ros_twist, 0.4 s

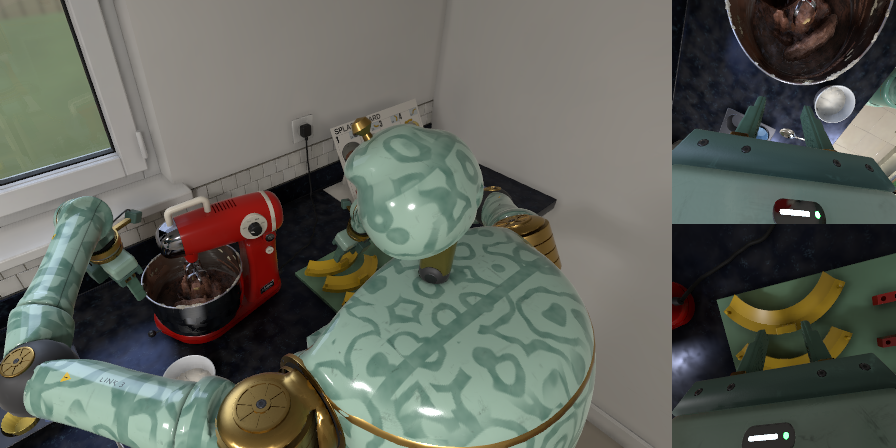R 516 -274 76, 41 1 -91, 2 -100 0, 47. L 571 263 243, 12 -15 -98, -96 -25 -8, 50. Base. Camera -191 335 899, 62 -50 -61, -63 -78 0

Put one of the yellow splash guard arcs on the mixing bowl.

right_twist: {linear: {x: 0.007, y: -0.001, z: -0.071}, angular: {x: 0.00, y: 0.00, z: 0.00}}
right_gripper: {position: 0.047}
left_twist: {linear: {x: 0.000, y: 0.000, z: 0.000}, angular: {x: 0.00, y: 0.00, z: 0.00}}
left_gripper: {position: 0.050}
cmd_vel: {linear: {x: 0.000, y: 0.000}, angular: {z: 0.000}}
